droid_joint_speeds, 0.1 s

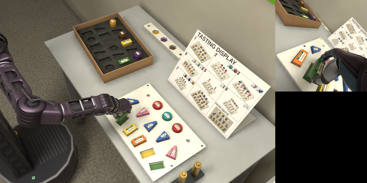R joints 87 92 -108 88 107 -35 -27, 420 -486 65, 0 0 -100, 97 22 0, 53, tips 13 7 105, 20 73 106, 5 73 105, -9 35 48, -18 34 44. Torso joints 699. Base. Camera 82 -1121 1119, 34 52 -78, 83 -55 0

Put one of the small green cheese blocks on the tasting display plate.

[-0.06, -0.09, -0.05, -0.11, 0.22, 0.01, -0.24, 0.53, 0.000, 0.000, 0.000, 0.000, 0.000, 0.000, 0.000, 0.000, 0.000, 0.000, 0.000, 0.000, 0.000, 0.000, 0.000, 0.000, 0.000, 0.000, 0.00]
